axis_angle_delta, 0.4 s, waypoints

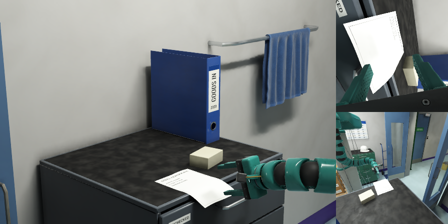R 516 -152 1045, 65 -68 -33, 23 -24 94, 66. Camera 700 1341 1652, -1 -97 -26, -100 2 -1

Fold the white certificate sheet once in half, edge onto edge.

position: -2.0 2.1 -2.9; rotation: -0.72 -0.68 0.16 8.4
